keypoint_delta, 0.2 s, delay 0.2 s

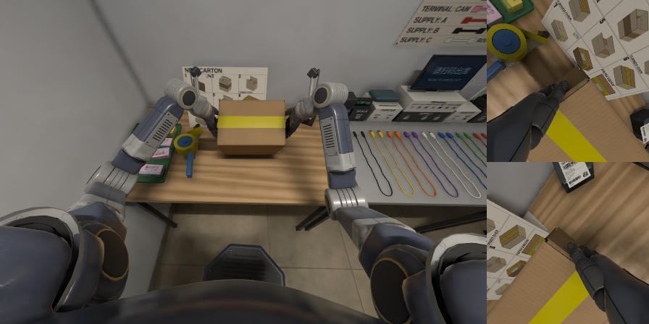R 106 439 490, -88 43 22, 48 80 36, 29, tips 55 104 74, 27 144 97, 4 153 101, -18 145 98, -40 123 85. L -41 439 493, 88 44 19, 48 -80 -37, 29, tips 55 -105 74, 27 -144 96, 4 -154 102, -18 -145 97, -40 -123 85. Base. Head 3 56. Camera 1435, 0 83 56, 100 0 0

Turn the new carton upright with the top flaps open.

R494527459498481519502466552t500498503i500499501m500499502r500500500l500500500 L503528464503479512502465547t501502502i500501501m500501501r501502502l500503503 B500500500
